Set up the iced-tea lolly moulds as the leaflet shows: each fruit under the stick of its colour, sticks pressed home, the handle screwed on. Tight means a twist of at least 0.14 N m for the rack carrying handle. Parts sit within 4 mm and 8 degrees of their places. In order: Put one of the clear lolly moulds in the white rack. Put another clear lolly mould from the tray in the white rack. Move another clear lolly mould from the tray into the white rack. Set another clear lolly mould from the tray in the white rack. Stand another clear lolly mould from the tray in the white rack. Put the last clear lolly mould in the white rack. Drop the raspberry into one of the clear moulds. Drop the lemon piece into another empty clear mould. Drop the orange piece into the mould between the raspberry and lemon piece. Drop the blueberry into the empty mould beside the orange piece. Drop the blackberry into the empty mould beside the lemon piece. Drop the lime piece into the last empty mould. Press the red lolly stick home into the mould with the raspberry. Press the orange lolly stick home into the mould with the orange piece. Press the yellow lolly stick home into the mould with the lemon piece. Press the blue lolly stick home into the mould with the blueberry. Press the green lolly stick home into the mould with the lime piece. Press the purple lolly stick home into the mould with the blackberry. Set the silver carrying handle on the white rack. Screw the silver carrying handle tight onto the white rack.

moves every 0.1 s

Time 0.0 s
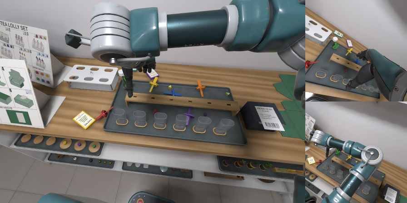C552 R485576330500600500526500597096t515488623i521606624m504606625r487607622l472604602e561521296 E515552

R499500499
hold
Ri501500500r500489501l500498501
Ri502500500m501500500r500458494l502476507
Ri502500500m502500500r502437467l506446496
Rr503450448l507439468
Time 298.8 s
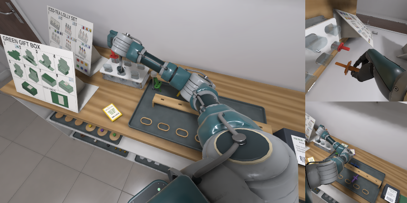C555 R460600412529548583406500533006t515530625i516557626m507545563r490543556l478541551e539594328 E466554

R500509498r500499500
R499509498m500499501r500500501l500500501
R500506498
R500503498
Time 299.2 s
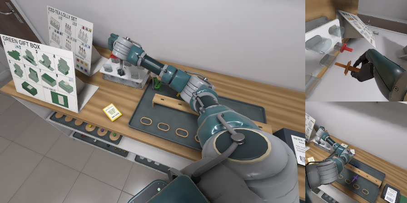C555 R460603412529548583406500533006t515529625i517557626m507545563r490543557l478541551e539596327 E466554

hold
hold
R500504498
R500510498501500501500
R500517498502501502500
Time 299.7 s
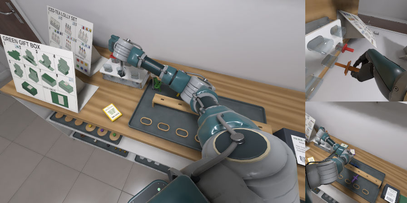C555 R460606412529548583406499533006t515529625i517557626m507544563r490543557l478541551e540597326 E466554

R500520498502501502500e501509496
R499518498502501501500
R499512499
R499507499
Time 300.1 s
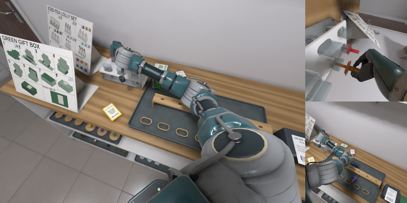C555 R460612412529547584406497535006t515529625i517557626m507544563r490543557l478541551e540599325 E466554

R500505498
R500505498
R500505498t502511497l501500500
R499505499
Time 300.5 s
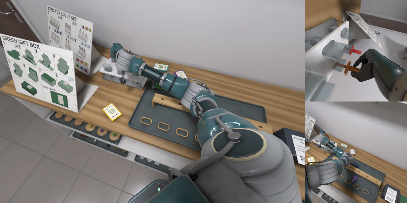C555 R460615412529547583406497535006t515530625i517557626m507544563r490543557l478541551e540601324 E466554

R499505499
R500504498
R500503498
hold
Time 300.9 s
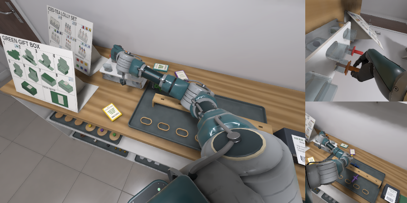C555 R460617412529547584406497535006t515530625i517557626m507545564r490543557l478541551e540601323 E466554

hold
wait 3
R501499498
hold
hold
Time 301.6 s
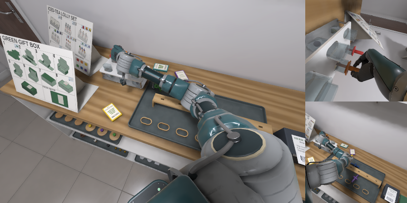C555 R460617412529547584406497535006t515530625i517557626m507545564r490543557l478541551e540601323 E466554

R500499499
hold
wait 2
R500498499501499501500
hold
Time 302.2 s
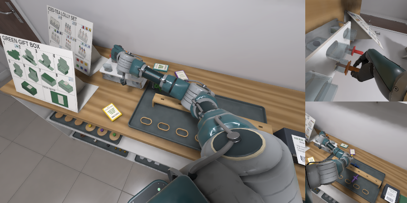C555 R460617412528546584406496534006t515530625i517557626m507545564r490543557l478541551e540601323 E466554

R501499499502498500500
R499499499
R499499499501499500500
hold
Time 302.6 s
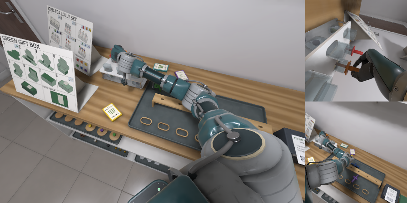C555 R460617412527545585405495532006t515530625i517557626m507545564r490543557l478541551e541601323 E466554

hold
R500499498500499500500
hold
R499500497501499500500
R499500498501499500500
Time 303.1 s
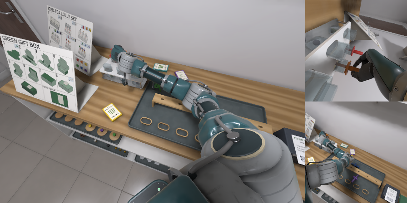C555 R460617412526545586405495531006t515530625i517557626m507545564r490543557l478541551e541601323 E466554

R499500498
hold
R499500498
R499501498
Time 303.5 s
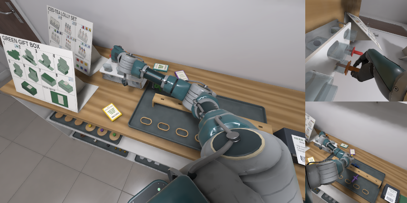C555 R459617412525544586405495531006t515530625i517557626m507545564r490543557l478541551e541602323 E466554

R500501498
hold
hold
R500500499
